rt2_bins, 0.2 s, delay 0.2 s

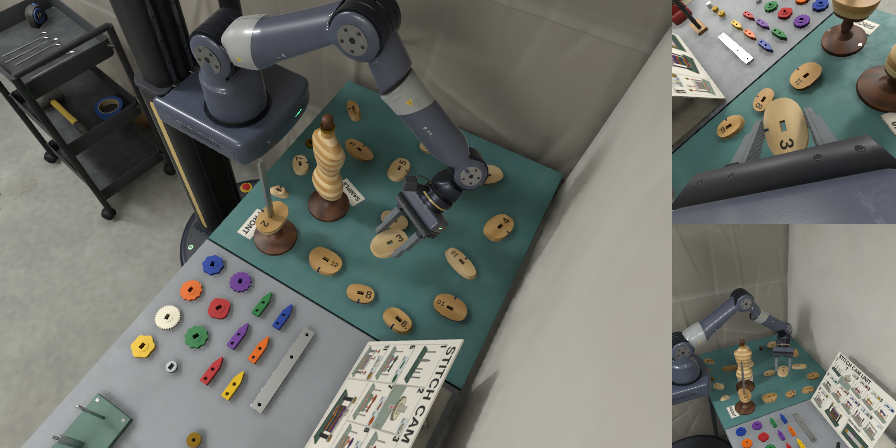R 550 -97 93, -35 -62 -70, -88 48 0, 58. Base. Camera 727 -592 986, -28 44 -85, 84 55 1

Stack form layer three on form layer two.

0 118 127 144 124 129 97 132 128 128 128
